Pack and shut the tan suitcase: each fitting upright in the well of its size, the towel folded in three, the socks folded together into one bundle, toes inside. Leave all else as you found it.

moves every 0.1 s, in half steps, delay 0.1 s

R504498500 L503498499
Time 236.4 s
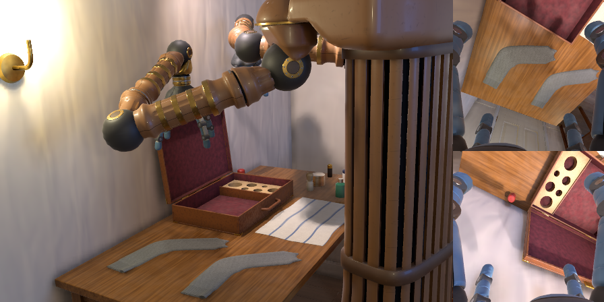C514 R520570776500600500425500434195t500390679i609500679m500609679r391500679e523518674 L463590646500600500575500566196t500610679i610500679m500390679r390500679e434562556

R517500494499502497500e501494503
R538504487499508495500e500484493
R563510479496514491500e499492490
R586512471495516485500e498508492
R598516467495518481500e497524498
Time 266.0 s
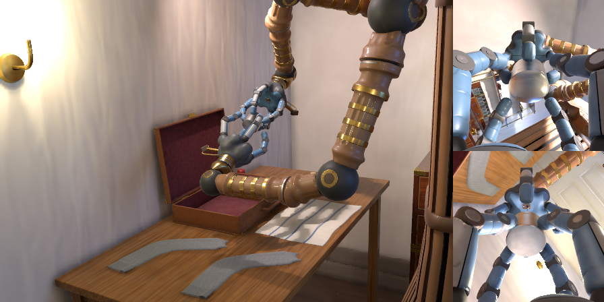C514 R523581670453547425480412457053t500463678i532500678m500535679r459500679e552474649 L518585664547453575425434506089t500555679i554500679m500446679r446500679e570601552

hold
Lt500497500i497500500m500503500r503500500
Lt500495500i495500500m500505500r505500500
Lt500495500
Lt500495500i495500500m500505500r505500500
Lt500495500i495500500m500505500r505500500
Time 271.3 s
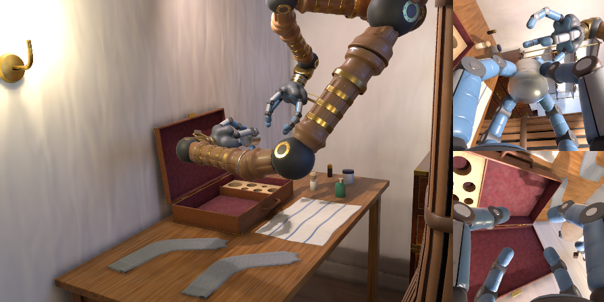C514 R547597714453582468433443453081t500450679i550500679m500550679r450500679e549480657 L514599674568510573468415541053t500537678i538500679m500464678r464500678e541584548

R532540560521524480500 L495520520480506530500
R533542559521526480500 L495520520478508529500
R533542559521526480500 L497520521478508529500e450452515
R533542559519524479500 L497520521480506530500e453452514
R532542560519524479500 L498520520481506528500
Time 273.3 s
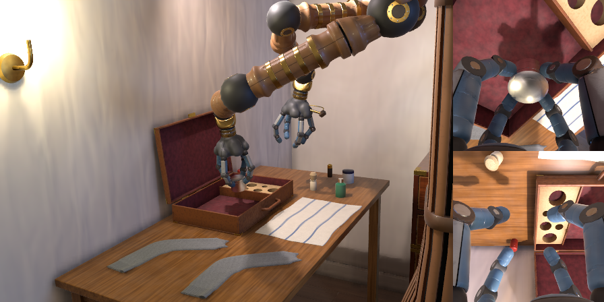C514 R563618744481598512404484476081t500450679i550500679m500550679r450500679e549497650 L504645697511599507555488582053t500537678i538500679m501464678r464500678e510546590

L497556512489504519500
L498570511e528526544
L500568504e524528530
L502552501e521526519
L504532498e515518511
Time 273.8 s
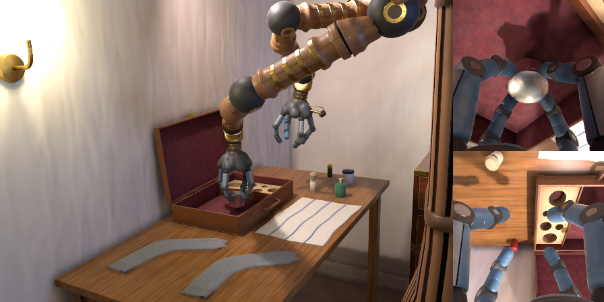C514 R563618744481598512404484476081t500450679i550500679m500550679r450500679e549497650 L503661700501600499558500581053t500537678i538500678m501464678r464500678e516550604

L504516498
L501504498
hold
Li483503493m498514494r514501494
hold
hold
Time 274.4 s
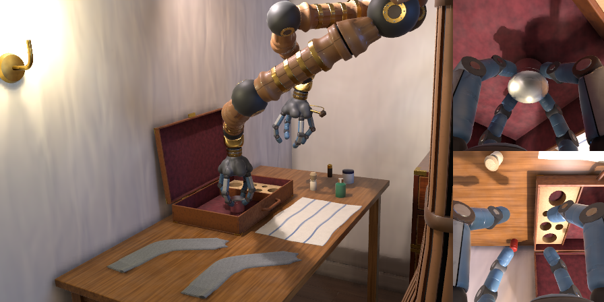C514 R563618744481598512404484476081t500450679i550500679m500550679r450500679e549497651 L503665699500600500558500581053t500537678i538500678m500464678r464500678e518552605

hold
R502498497 L502498497
L500498496
hold
hold
hold
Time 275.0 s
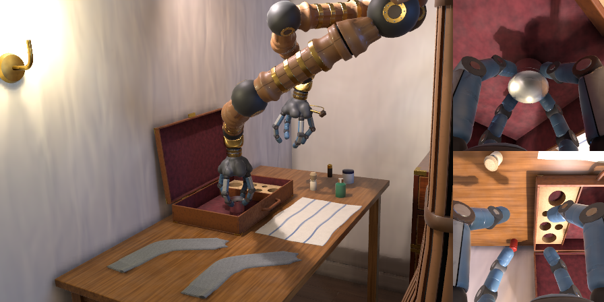C514 R563618744481598512404484476081t500450679i550500679m500550679r450500679e549497650 L503665699500600500558500581053t500537679i538500678m500464678r464501678e517552604

Lt500494498i491501497m499507498r507500498
Lt500501500i499500500m500501500r501500500
Li501500500m500499500r499500500
Lt500501500i502500500m500499500r499500500
Lt500501499i502500499m500498499r498500499
Lt500502499i502500499m500497499r498500499
Lt500509500i508500500m500491500r491500500
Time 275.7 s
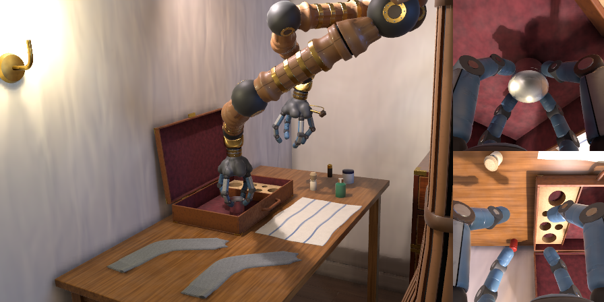C514 R563618744481598512404484476081t500450679i550500679m500550679r450500679e549497650 L503665699500600500558500581058t500539678i540500678m500462678r461501678e517552604

Lt500510501i509500501m500490501r490499501
Lm500492501r492499501
Lt500503500
Lr498500500
Lm500499500
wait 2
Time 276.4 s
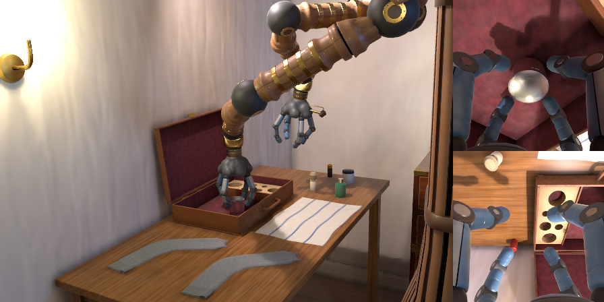C514 R563618744481598512404484476081t500450679i550500679m500550679r450500679e549497650 L503665699500600500558500581080t500550679i549500679m500451679r451500679e517552604

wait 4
L503486499
L503464499
L501438498
L501414498e473460487
L505408487e470456476
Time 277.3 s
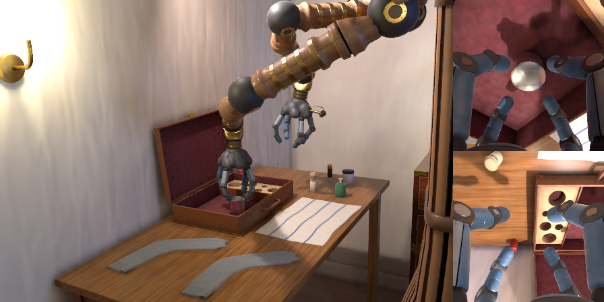C514 R563618744481598512404484476081t500450679i550500679m500550679r450500679e549497650 L503655699500600500558500581080t500550679i549500679m500451679r451500679e515549602

L511418465500502500500e471464455
L516444440498508499500e474476437
L520476422498518499500e481488429
R493500492 L523494409499522497500e486496420
R477506480 L524500403499520497500e490498413
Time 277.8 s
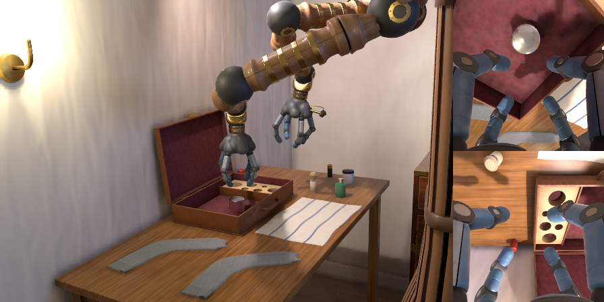C514 R563618744481598512404484476081t500450679i550500679m500550679r450500679e549497650 L506640685499600501566500575080t500550679i549500679m500451679r451500679e507541586

R457514466 L526500399498520499500e495496414
R441520454 L526500399497520498500e497492413
R430522445 L524500398497518498500e501490415
R428522442 L526500399498518499500e504486414
R428522444 L526500399498520499500e505482415
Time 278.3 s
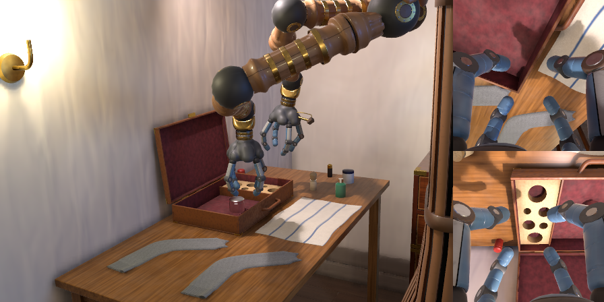C514 R547623732481598512404484476081t500450679i550500679m500550679r450500679e552494641 L513640657499600501578500562080t500550679i549500679m500451679r451500679e505538560

R430524445 L525500401498520499500e509480417
R428524444 L526500404498518499500e513478417
R428524444e517520463 L527500402497518498500e517476420
R428524444e521538456 L527500402497518498500e518472421
R428524444e514526471 L525498401498518499500e522468418
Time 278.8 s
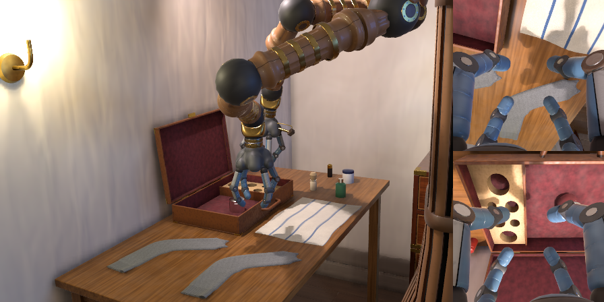C514 R526631716482598512404485476081t500450679i550500679m500550679r450500679e557494631 L519640629500600501589500546080t500550679i549500679m500451679r451500679e509532535

R428524444501500503500e515532474 L525498401498520499500e525464422
R430526445e517546471 L526500404498520499500e528462424
R438538452e510548487 L526498404498518499500e532460426
R449558461e503556502 L524498403498518499500e533454427
R464564474e510574499 L523498416498516499500e532460437
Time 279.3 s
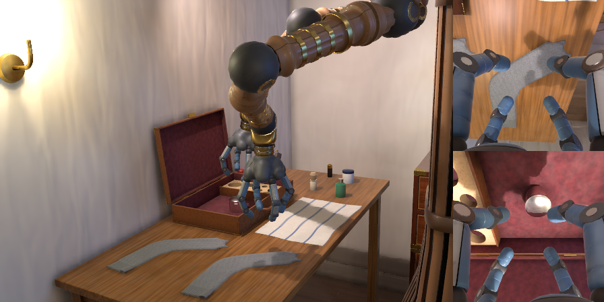C514 R507640701481597512404485476081t500450679i550500679m500550679r450500679e561503623 L526640601500600501596500529080t500550679i549500679m500451679r451500679e517522512

R484556488e513574498 L518498437498512499500e525468452
R499538497e505546503 L513498461498508499500e515478474
Re501520505 L506498485e503490490
L504500498e498498503
Le497500505
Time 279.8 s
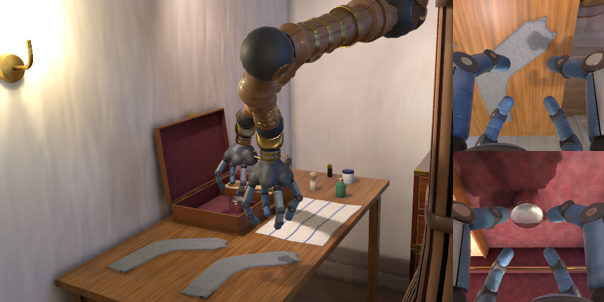C514 R503651699481597512404484476081t500450679i550500679m500550679r450500679e563517623 L529640589500600500598500521080t500550679i549500679m500451679r451500679e523515501

hold
hold
R502498501
R502498504
L502498504
hold
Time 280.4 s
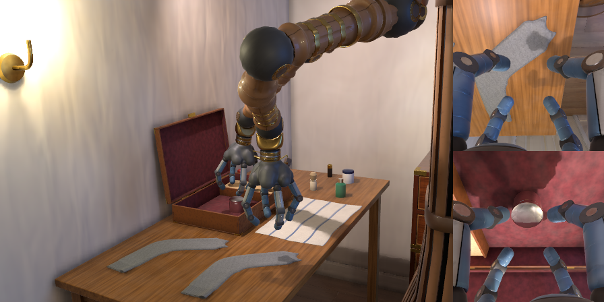C514 R503651699481597512404484476081t500450679i550500679m500550679r450500679e563517623 L529640589500600500598500521080t500550679i549500679m500451679r451500679e523515501

hold
hold
R504516500
R506534501
R505550503 L502500501
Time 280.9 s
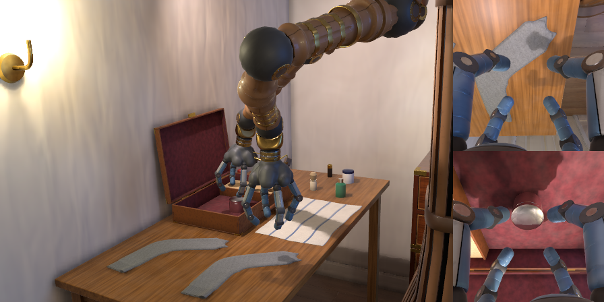C514 R503653699481597512404484476081t500450679i550500679m500550679r450500679e563518623 L529640589500600500598500521080t500550679i549500679m500451679r451500679e523515501

R504558505
R502550504e509556512
R503532499e516556500
R504514498e514536496
Re503514502
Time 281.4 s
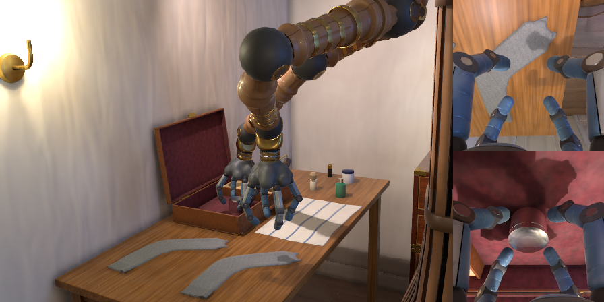C514 R503666699481597512404484476081t500450679i550500679m500550679r450500679e565530626 L528641589500600500598500521080t500550679i549500679m500451679r451500679e523515501

hold
hold
hold
hold
Rt500505500i495500500m500494500r505500500
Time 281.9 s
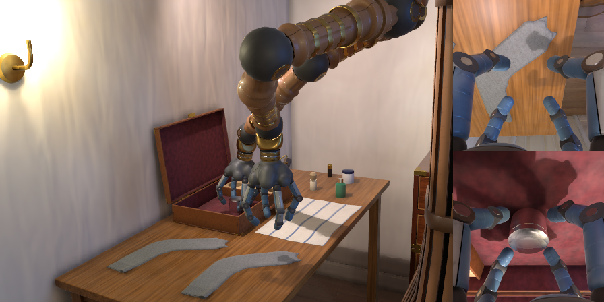C514 R503666699481597512404484476081t500450679i550500679m500550679r450500679e566532625 L528641589500600500598500521080t500550679i549500679m500451679r451500679e523515501

hold
Rt500505500i495500500m500494500r505500500
Rt500505500i495500500m500494500r505500500
Rt500505500i495500500m500494500r505500500
Rt500505500i495500500m500494500r505500500
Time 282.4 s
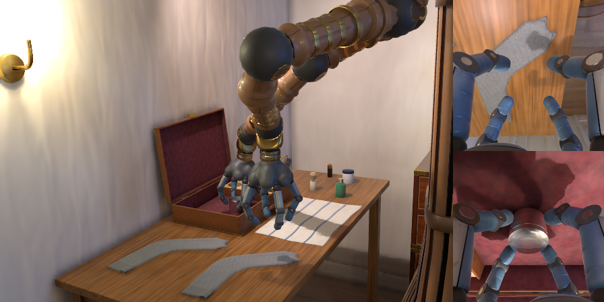C514 R503666699481597512404484476065t500457679i543500679m500542679r456500679e566532625 L528641589500600500598500521080t500550679i549500679m500451679r451500679e523515501

Rt500505500i495500500m500494500r505500500
Rt500505500i495500500m500499499r505500500
Rt500499500i495500500r505500500
Rt500502499i499500499m499496498r502500499
Rt500506498i493500497m499489497r508499497
Rt500511496i487500494m500483494r514499494
Rt500512495i484500493m500481493r517500493
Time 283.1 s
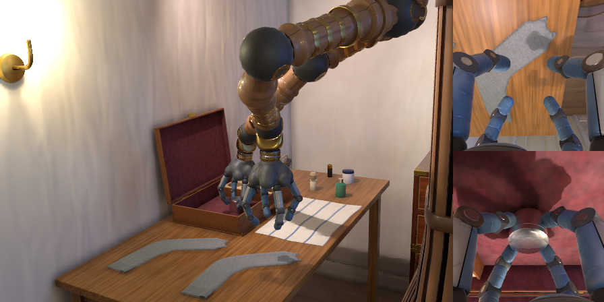C514 R503666699481597512404484476057t500462679i538500679m500538679r462500679e566532625 L528641589500600500598500521080t500550679i549500679m500451679r451500679e523515501

Rt500512495i485500494
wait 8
R503486502
R503466502
R502438501
R502410501
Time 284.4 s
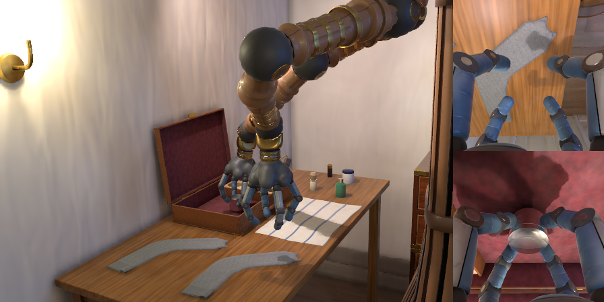C514 R504663699481597512404484476055t500462679i537500678m500537679r463500679e565529624 L528641589500600500598500521080t500550679i549500679m500451679r451500679e523515501

R503406515e494446487
R503418543
R502446573
R500476592498500499500
R500494604
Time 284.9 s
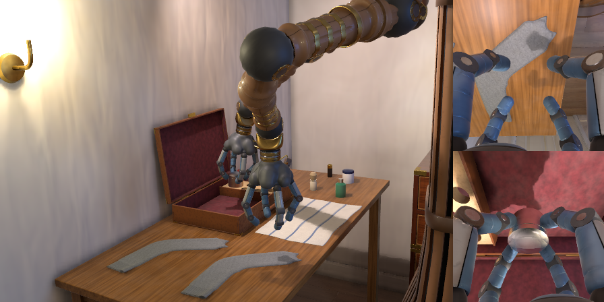C514 R503642708480597512404484476055t500462679i537500678m500537679r463500679e562517624 L529641589500600500598500521080t500550679i549500679m500451679r451500679e523515501

R501498605i485499494r516502493
R502498603
R502496600
R500498599
R501504598
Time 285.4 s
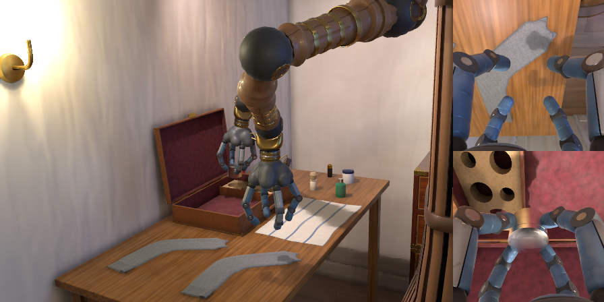C514 R503641736481598511404484476055t500462679i537500678m501537679r463500678e553520646 L528641589500600500598500521080t500550679i549500679m500451679r451500679e523515501

R503520583e490534573
R502540557
R503550530
R501544510m499483494r516501494
R503528499
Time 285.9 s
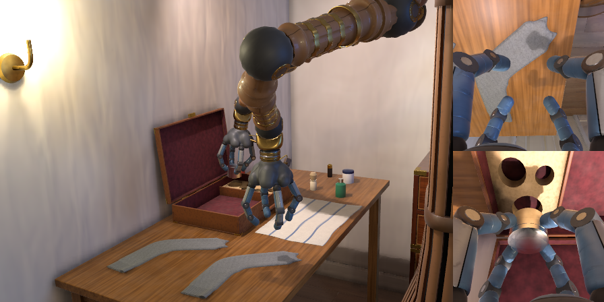C514 R502650755481598511404484476055t500462679i537500678m501537679r463500678e550528664 L528641589500600500598500521080t500550679i549500679m500451679r451500679e523515501

hold
hold
hold
hold
R503504502
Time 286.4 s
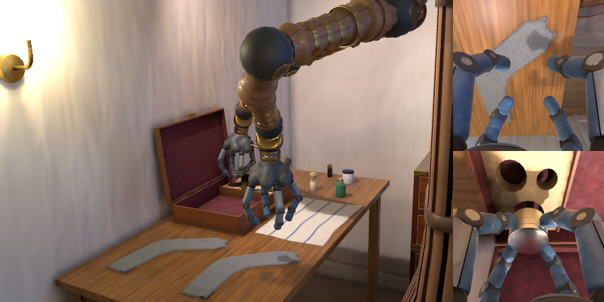C514 R502653755481597512404484476055t500462679i537500678m501537679r463500679e551531665 L529641589500600500598500521080t500550679i549500679m500451679r451500679e523515501

R503510502
R503516502
R502518501
R502518501
R503516499
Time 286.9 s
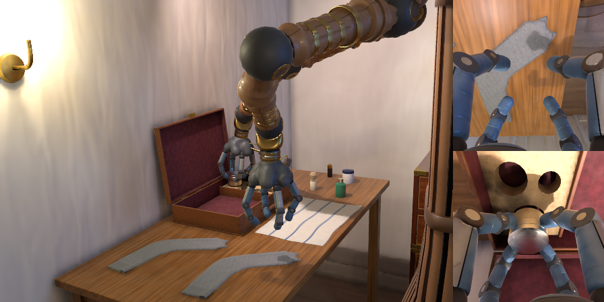C514 R502658756481597512404484476055t500462679i537500678m501537679r463500679e552533666 L528641589500600500598500521080t500550679i549500679m500451679r451500679e523515501

R504516500t500512495i485500494m498483493r516500493
R504514500
hold
hold
hold
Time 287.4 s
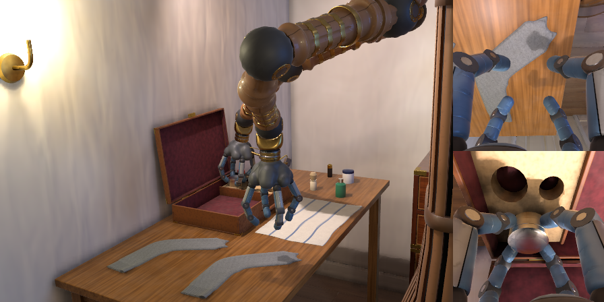C514 R502661755481597512404484476055t500462679i537500678m501537679r463500679e552536667 L528641589500600500598500521080t500550679i549500679m500451679r451500679e523515501

R502498501t500506498i492500497m499491497r508500497
Rt500501500i499500500m500499500r501500500
Rt500499500i501500500m500501500r499500500
Rt500499500i501500500m500502500r499500500
Rt500498499i502500499m500502499r498500499
Rt500498500i502500500m500503500r497500500
Rt500498500i503500500m499504500r495501500
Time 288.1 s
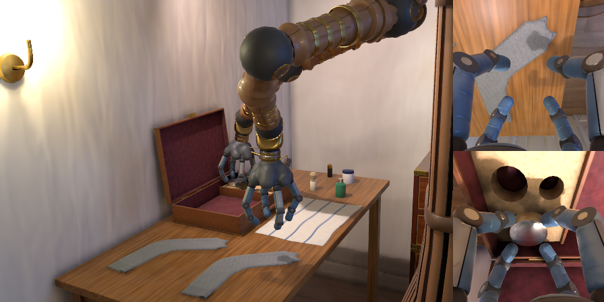C514 R502661755481597512404484476059t500460679i539500678m501538679r462499679e552536667 L528641589500600500598500521080t500550679i549500679m500451679r451500679e523515501

Ri502500500m499505500
Rr495501501
Rm499504501
R502488501m499504502
R502466501r496501501
R512442503m499503501
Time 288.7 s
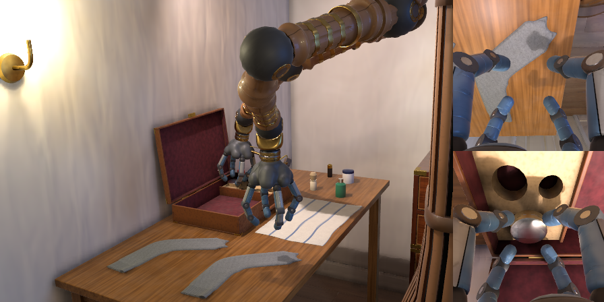C514 R502659755481597512404484476066t500458679i542500678m501543679r457500679e552535667 L528641589500600500598500521080t500550679i549500679m500451679r451500679e523515501

R534424506t500499500r499500500
R562436508499500497500i501500500m500499499r501500500
R590468513497500494500e499490490
R605492519495500493500
R609500519496500495500
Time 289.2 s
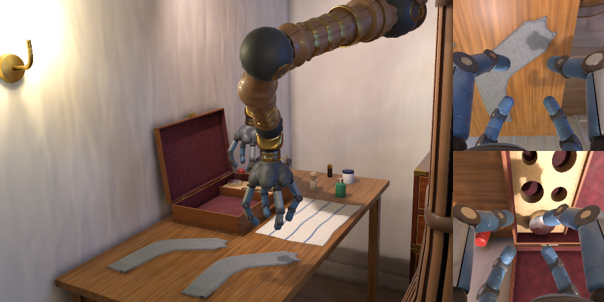C514 R518645757483598511404486476067t500457679i542500678m500544679r457500679e550526661 L529641589500600500598500521080t500550679i549500679m500451679r451500679e523515501

R607502518496500495500i501500501
R608502517497500494500
R608500517497500494500
R608500517497500494500e502520520
R608500517496500495500e503524523
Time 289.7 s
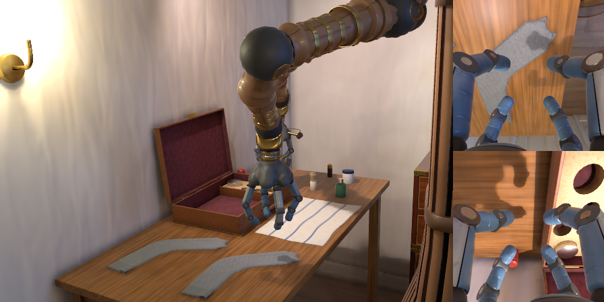C514 R547646762487599508403489476067t500457679i543500679m500544679r457500679e550528663 L528641589500600500598500521080t500550679i549500679m500451679r451500679e523515501

R607500516496500495500e503522527
R608500517497500494500e505526531
R607500516497500494500e506528534
R606500517496500495500e506528538
R606500517496500495500e508532542
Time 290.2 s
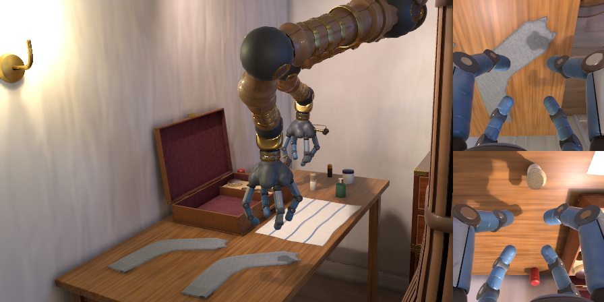C514 R577646766492600505403493476067t500457679i543500679m500544679r457500679e552535671 L529641589500600500598500521080t500550679i549500679m500451679r451500679e523515501

R608500517496500495500
R608502517496500495500
R606500517499500495500
R606500517499500495500e521540547
R607500516496502495500e524542554
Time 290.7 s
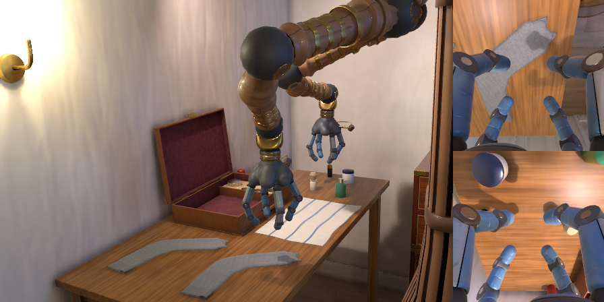C514 R606646770496600503403497476067t500457679i543500679m500544679r457500679e555544684 L529641589500600500598500521080t500550679i549500679m500451679r451500679e523515501

R607502516496502495500e527542557
R591508514497500494500
R564518509
R535518507
R515510502
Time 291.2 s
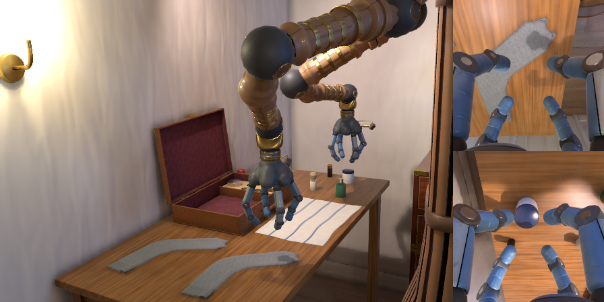C514 R629648774500600500403500477067t500457679i543500679m500544679r457500679e562555698 L529641589500600500598500521080t500550679i549500679m500451679r451500679e523515501

hold
hold
hold
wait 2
R502502501
hold
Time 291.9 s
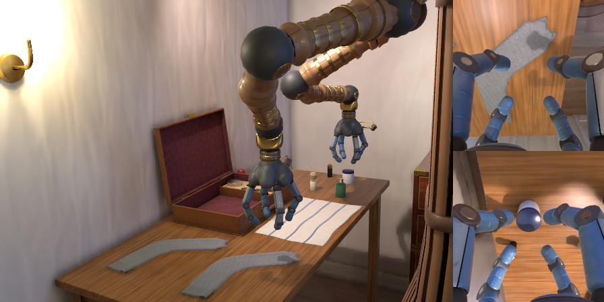C514 R630649774500600500403500477067t500457679i543500679m500544679r457500679e563556698 L529641589500600500598500521080t500550679i549500679m500451679r451500679e523515501

hold
hold
R502516501t500497500i503500500m500503500r497500500
R502536501
R503550499501500503500
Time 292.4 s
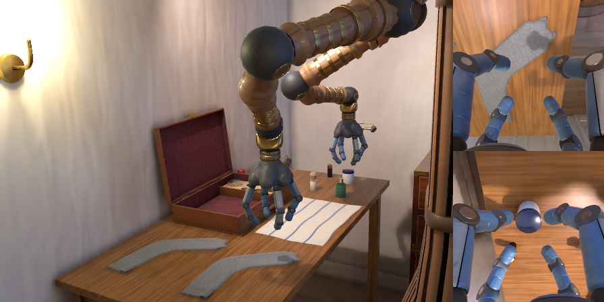C514 R630652774500600500403500477070t500455679i545500679m500545679r456500679e563556698 L529641589500600500598500521080t500550679i549500679m500451679r451500679e523515501

R502556501t500499500e515524497
R503546499e514522496
R502532501e508512498
R502516501e504504498
hold
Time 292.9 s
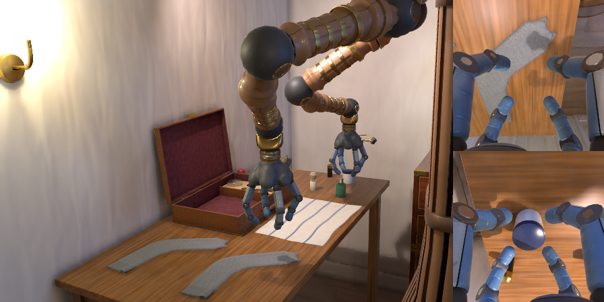C514 R630664774499600500403499477073t500454679i546500679m500546679r454500679e566562699 L529641589500600500598500521080t500550679i549500679m500451679r451500679e523515501

hold
hold
Rt500505500i494500500m500495500r505500500
hold
Rt500505500i494500500m500495500r505500500
Rt500505500i494500500m500495500r505500500
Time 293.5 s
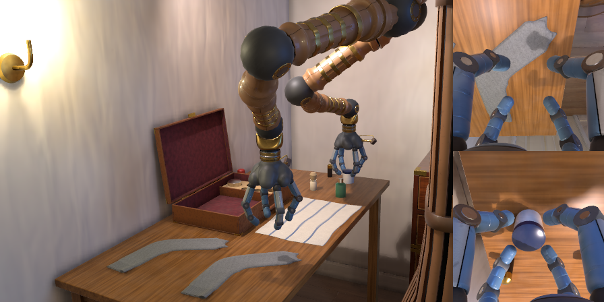C514 R630664774499600500403499477065t500458679i541500679m500542679r458500679e567562698 L529641589500600500598500521080t500550679i549500679m500451679r451500679e523515501

Rt500505500i494500500m500495500r505500500
Rt500505500i494500500m500495500r505500500
Rt500505500i494500500m500495500r505500500
Rt500505500i494500500m500495500r505500500
Rt500505500i498500499m500495500r505500500
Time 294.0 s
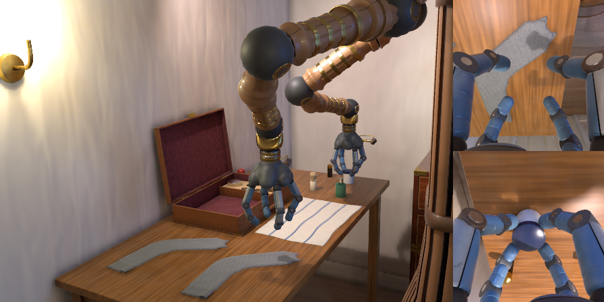C514 R630664774499600500403499477050t500466679i534500680m500535679r465500679e567562698 L529641589500600500598500521080t500550679i549500679m500451679r451500679e523515501

Rt500500499m500498500r501500500
Rt500504498i492500496m500494497r506500497
Rt500508496i485500494m500489494r512500494
Rt500511495i482500493m500485493r516500493
hold
Rt500510496
Ri484500493
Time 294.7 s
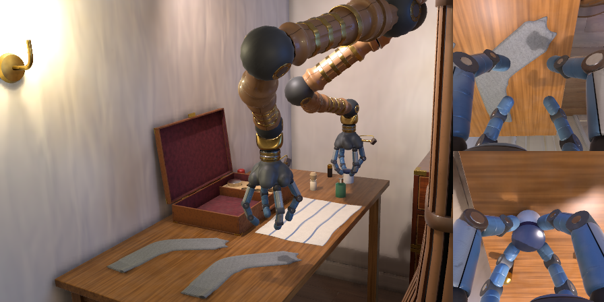C514 R630664774499600500403499477045t500468678i531500679m500533678r467500679e567562698 L529641589500600500598500521080t500550679i549500679m500451679r451500679e523515501

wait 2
R503488499
R503468499
R502440501
R502416501e478468501
R493406496e475462492
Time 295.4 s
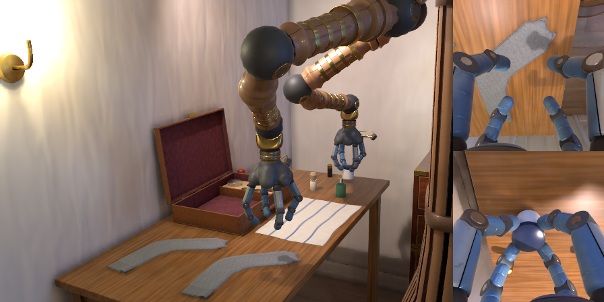C514 R630657774499600501403499477045t500468678i531500679m500533678r467500679e564558698 L529641589500600500598500521080t500550679i549500679m500451679r451500679e523515501

R476412486e469454477
R452436475e467452458
R428470465e469454434
R416492458e475456420
R412498456e478456418
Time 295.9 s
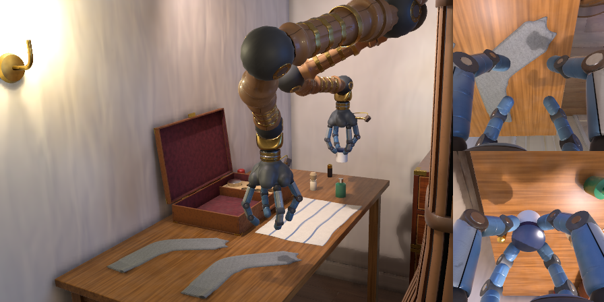C514 R619638768499600501403499477045t500468678i531500679m500533678r467500679e556547689 L529641589500600500598500521080t500550679i549500679m500451679r451500679e523515501

R412500456e482456423
R411500458e486456425
R411500458e491458428
R412498456e495458432
R414498457e498460436
